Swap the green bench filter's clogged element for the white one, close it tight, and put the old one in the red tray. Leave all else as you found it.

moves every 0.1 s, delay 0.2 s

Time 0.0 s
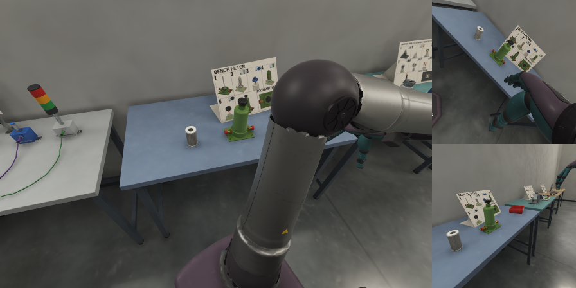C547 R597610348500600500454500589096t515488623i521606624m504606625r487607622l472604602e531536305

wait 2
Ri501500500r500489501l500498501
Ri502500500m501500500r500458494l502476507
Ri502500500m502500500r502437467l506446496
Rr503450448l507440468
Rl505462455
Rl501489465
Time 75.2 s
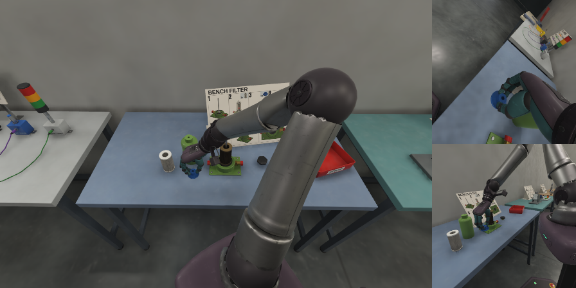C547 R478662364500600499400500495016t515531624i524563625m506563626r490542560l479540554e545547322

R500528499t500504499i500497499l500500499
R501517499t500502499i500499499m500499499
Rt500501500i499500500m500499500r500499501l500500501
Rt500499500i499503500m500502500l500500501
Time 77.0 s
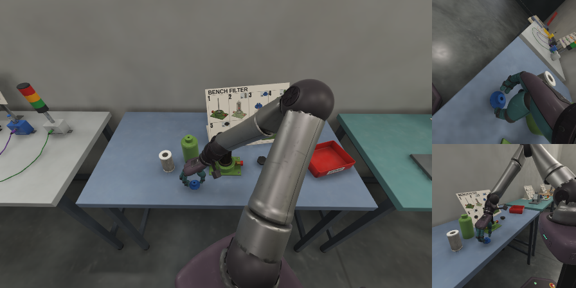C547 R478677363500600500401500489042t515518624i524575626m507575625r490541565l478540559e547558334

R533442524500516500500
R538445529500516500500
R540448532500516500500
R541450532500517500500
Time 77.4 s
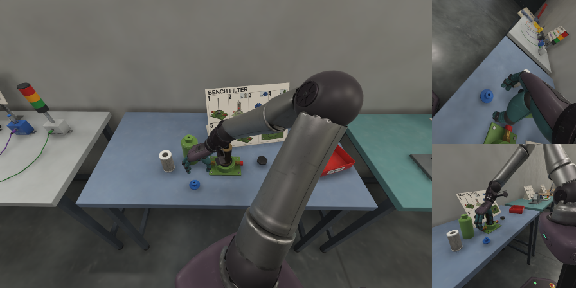C547 R484659369500600500400500503067t515506625i524588626m507588626r490540566l479539559e547546318

R542450532499517500500
R541450532500517500500
R539452531500516500500
R533467526500515500500
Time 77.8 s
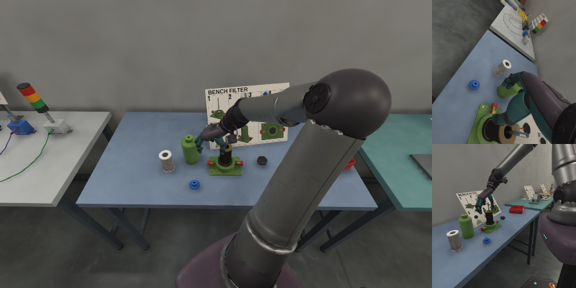C547 R498642379500600500402500522072t515503624i524590626m507590625r490540566l479539559e545540307

R526487520500514500500
R516515511500510500500
R508538504
R503552500
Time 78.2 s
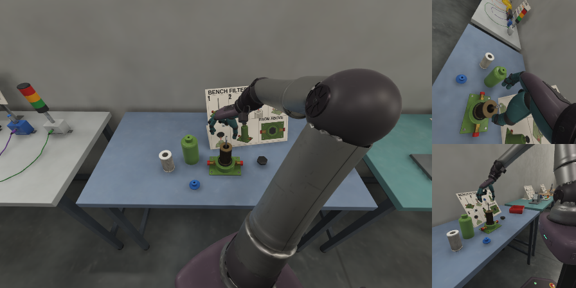C547 R509630389500600500408500539072t515503624i524590626m507590625r490540566l479539559e543538303

R501555500
R500545500
R499532499
R500516499
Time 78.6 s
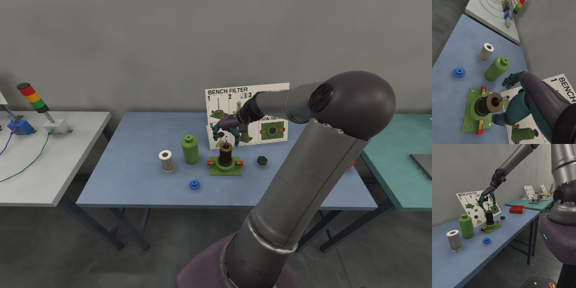C547 R511644390500600500410500543072t515503624i524590626m507590625r490540566l479539559e549542310

R500507498
hold
R500500499t500505500i500496500m500495500
hold
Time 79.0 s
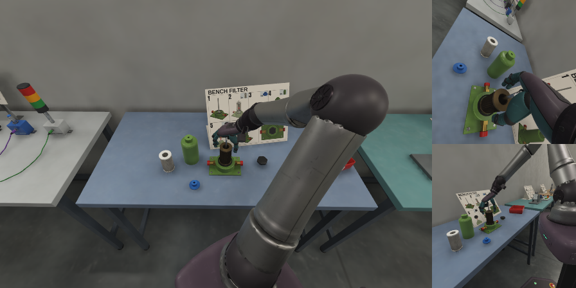C547 R511652390500600500410500543072t515503624i524590626m507590625r490540566l479539559e551546314

Rt500505500i500496500m500495500
Rt500504500i500496500m500495500
Rt500504500i500496500m500495500
Rt500504500i500496500m500495500
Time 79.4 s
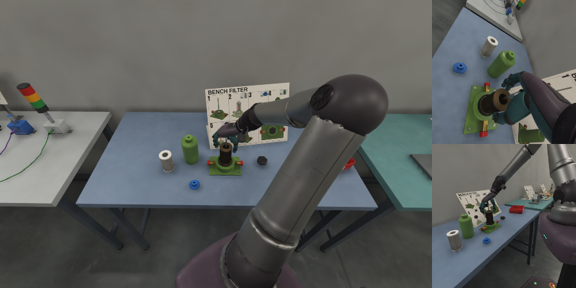C547 R511652390500600500410500543063t515507624i523586626m507586625r490540566l479539559e552546314

Rt500504500i500495500m500495500
Rt500504500i500495500m500495500
Rt500504500i500495500m500495500
Rt500499500i500495500m500495500
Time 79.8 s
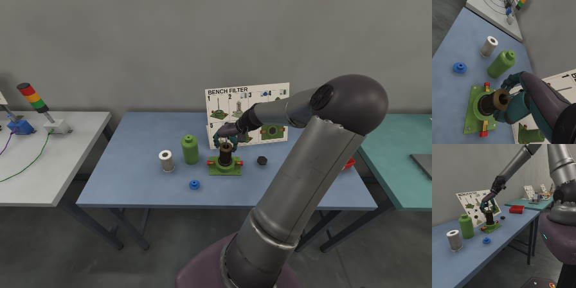C547 R511652390500600500410500543053t515512624i523581626m507579625r490540566l479539559e552546314

Ri500495500m500500499
Ri500498500
Rt500511499i500497499m500496499r500500499l500500499
Rt501520497i499493498m499491498r500500497l500500497
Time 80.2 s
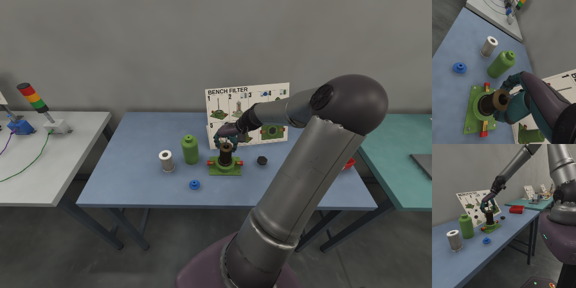C547 R511652390500600500410500543049t515511624i524575626m507576625r490540566l479539559e552546314

R500497499t502526495i499489498m499488497
R500491499t502523496r500500497l501500497
R501481499t502524496i499487498m500487497r500500497l501501498
R501465499l501501498
R501450499i499488498r500500497l500500498
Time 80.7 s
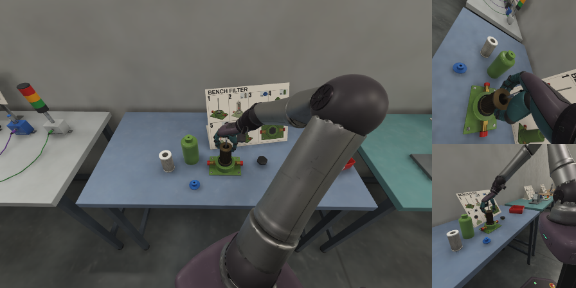C547 R511652390500600500410500543045t515515624i524575625m506575625r490540563l479539556e551545314

R500439500
R499434501r500501497l500500498
R499433501
R499436500
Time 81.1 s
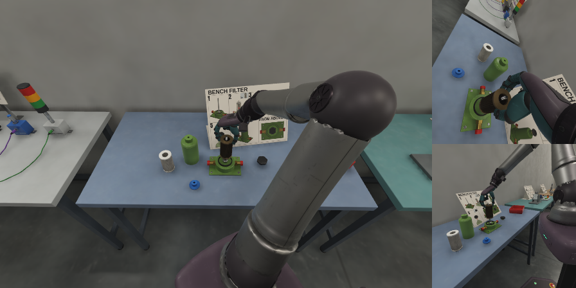C547 R512638390500600501410500543045t515515624i524575625m506574625r491540559l479540554e546540307

R500445499t501524495r499501499l500501499
R500457499
R500471498
R500482498r500501499l500501499
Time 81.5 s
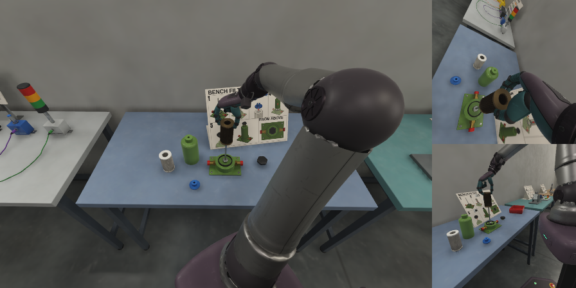C547 R511617391500600501410500543045t515515624i524575625m506574625r490541557l479540552e540536299

hold
hold
hold
hold
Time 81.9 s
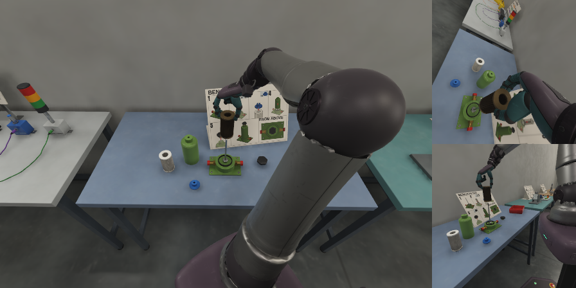C547 R511609391500600500410500543045t515515624i524575625m506574625r490542556l478542551e538535297

R508492499500502500500
R517487499500505500500
R535491501500507500500
R550501503500509500500
R562511504500509500500
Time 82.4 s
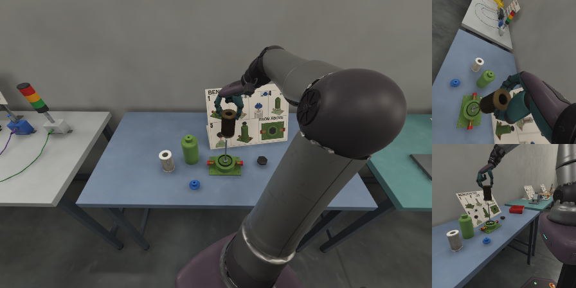C547 R513607391500600500411500545045t515515624i524575625m506574625r490542556l478542551e538535296

R566516505500509500500
R566519504500509500500
R566520504500509500500
R566521503500509499500
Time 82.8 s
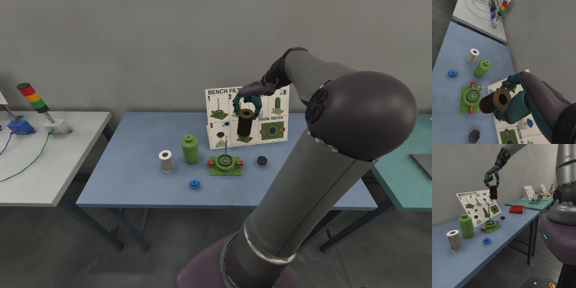C547 R531609392500600500416500554045t515515624i524575625m506574625r490542556l478542551e541536296

R567520503500509499500
R567520503500509499500
R567520503500510500500
R567521503500509500500
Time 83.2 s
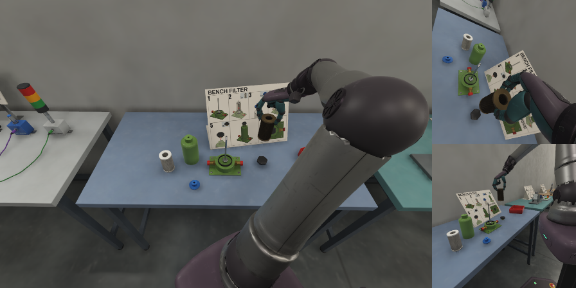C547 R553616394500600500422500562045t515515624i524575625m506574625r490542556l478542551e549539300

R568522502500509500500
R568523502500509499500
R567522502500509499500
R566522502500509499500
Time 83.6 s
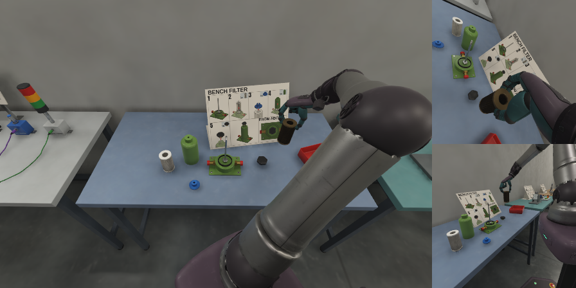C547 R576623395500600500429500570045t515515624i524575625m506574625r490542556l478542551e559545304

R566521503500509500500
R566521503501510500500
R565520503501510500500
R563520503501509499500
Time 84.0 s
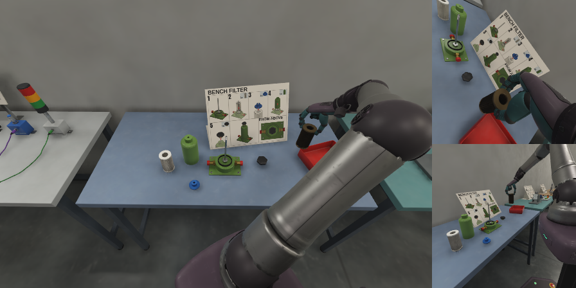C547 R598631396500600499437500577045t515515624i524575625m506574625r490542556l478542551e570554309

R561519503500509499500
R552517503500509499500
R541513502500509499500
R527508501500507499500
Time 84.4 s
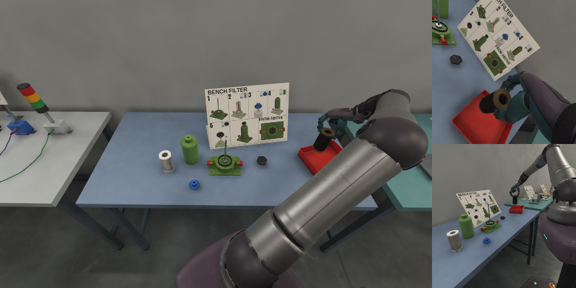C547 R620638397500600500445500584045t515515624i524575625m506574625r490542556l478542551e580566313

R516504500500506499500
R508501500
hold
hold
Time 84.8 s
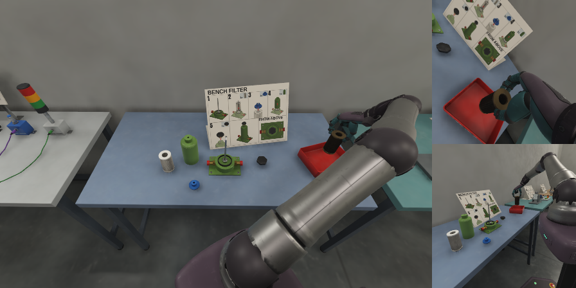C547 R631642398500600500453500588045t515515624i524575625m506574625r490542556l478542551e585574316

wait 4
R498499500
hold
hold
R498510499i498488498m500487496r500501499
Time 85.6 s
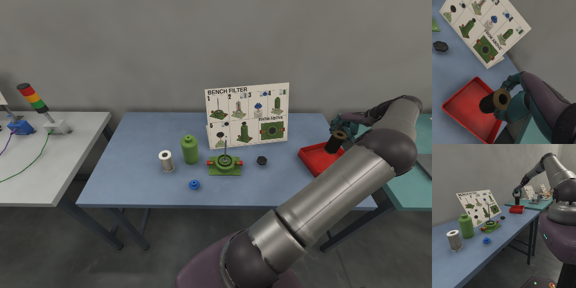C547 R632642398500600500455500589045t515515624i524575625m506574625r490542556l478542551e585575316

R499523499
R499541499
R499549499
R499543499
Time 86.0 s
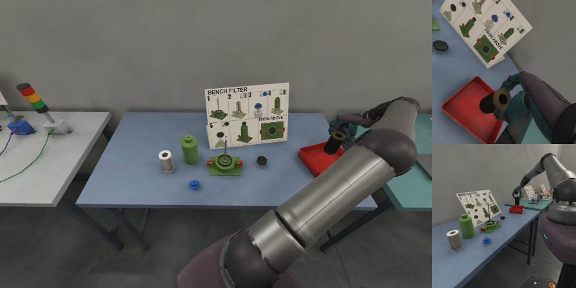C547 R632645399500600500455501589045t515515624i523575626m506574625r490543556l478542551e585575316

R499529498t500518497i499491498m500490497
R499514498t500506499i500497499m500497499
Rt500499500i500501500m500501500
Rt500497500i500503500m500503500
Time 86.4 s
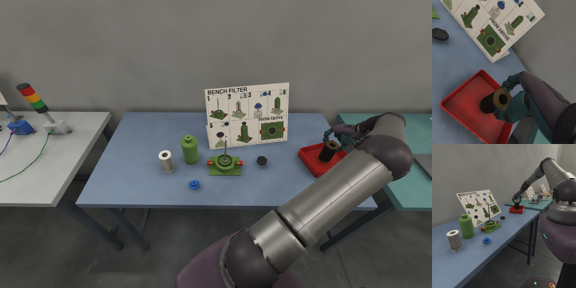C547 R632660398500600499454501589045t515515624i523575626m506574625r490543555l478542551e588580317

Rt500496500i500505500m500505500
Rt500487500i500516500m500516500r500498504l500498504
Rt500489500i500513500m500513500r500499503l500499503
Rt500495500i500508500r500498507l501498506
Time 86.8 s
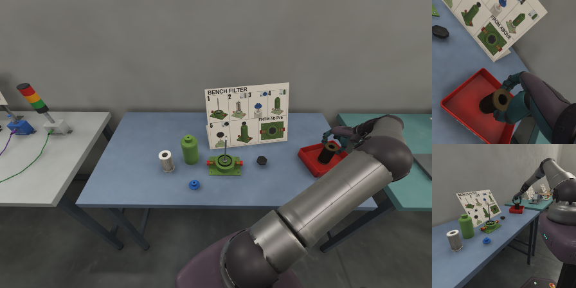C547 R632661398500600500455500589052t515511624i523578625m506578625r490543555l478542551e588581317

Rt500501500r500499504
Rl500500503
Rr500500502l500500502
Rl500500502
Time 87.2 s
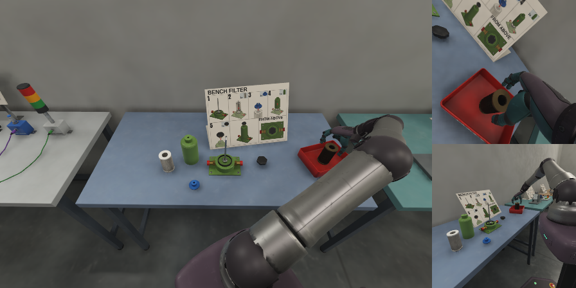C547 R632661398500600500455500589073t515502624i524591626m506591625r490540562l479539557e588581317

Rr500500502
Rr500500502
hold
R499493500
R499483500
R495467500500498500500
R487453499500495500500
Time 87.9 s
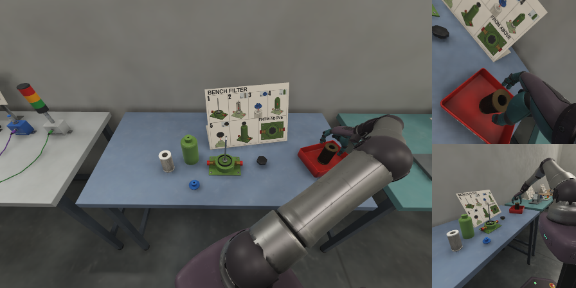C547 R632661398500600500455500589072t515503624i524591626m506591625r490540566l479539559e588581317

R473448499500492500500
R457452498500491500500
R443464496500490500500
R434475495500490501500
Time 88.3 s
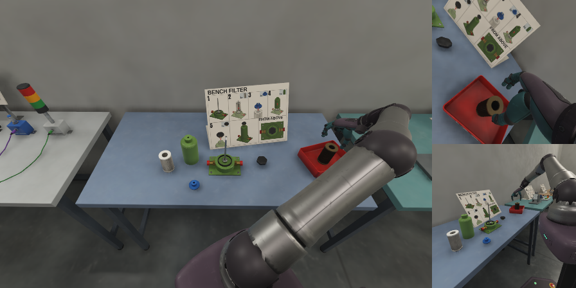C547 R628648398500600500451500587072t515503624i524591626m506591625r490540566l479539559e585574316

R429483495500489501500
R427489495500489501500
R427490496500489500500
R427491495500489500500
